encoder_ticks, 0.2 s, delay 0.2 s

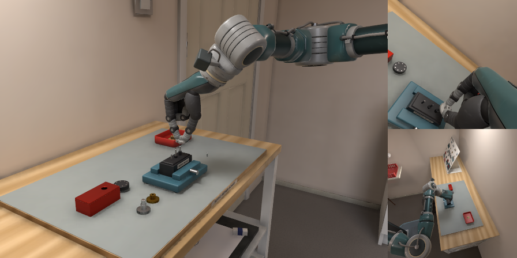R joints 80 30 -84 109 42 -87 81, 560 -2 104, 5 0 -100, 100 -5 5, 0, tips 15 35 124, 17 56 126, 7 44 67, -10 41 60, -22 40 54. Torso joints 630. Base. Camera 240 559 318, 44 -85 -30, -88 -47 2
2953,2391,1092,3292,2529,1055,2967,0,15,35,124,17,56,126,7,44,67,-10,41,60,-22,40,54,630,0,0,2048

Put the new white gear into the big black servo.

2943,2323,1087,3251,2510,1039,2989,0,15,39,123,17,51,124,7,44,66,-10,42,60,-21,40,54,630,0,0,2048
